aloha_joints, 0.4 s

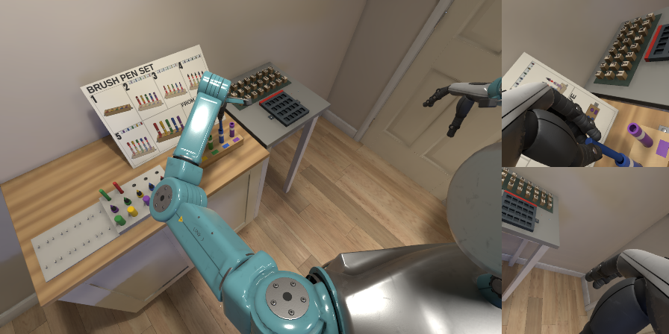R joints 70 49 -26 116 60 -110 39, 484 -296 302, 0 0 -100, 100 0 0, 96, tips 15 -12 123, 21 106 124, 4 106 125. L joints 69 38 -41 78 43 -79 28, 649 318 181, 4 -1 -100, -100 -8 -4, 2, tips 15 -38 124, 24 -55 125, 6 -54 125. Torso joints 339. Base. Camera 53 309 742, 56 -11 -82, -10 -99 6
[1.207, 0.665, -0.721, 1.363, 0.745, -1.372, 0.480, 0.02, 0.015, -0.038, 0.124, 0.024, -0.055, 0.125, 0.006, -0.054, 0.125, 1.219, 0.862, -0.459, 2.028, 1.039, -1.927, 0.687, 1.00, 0.015, -0.012, 0.123, 0.021, 0.106, 0.124, 0.004, 0.106, 0.125, 0.339, 0.000, 0.000, 0.000]

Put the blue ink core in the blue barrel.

[1.186, 0.665, -0.722, 1.364, 0.736, -1.352, 0.484, 0.00, 0.015, -0.042, 0.123, 0.023, -0.051, 0.124, 0.006, -0.052, 0.125, 1.219, 0.862, -0.459, 2.028, 1.039, -1.927, 0.687, 1.00, 0.015, -0.012, 0.123, 0.021, 0.106, 0.124, 0.004, 0.106, 0.125, 0.339, 0.000, 0.000, 0.000]
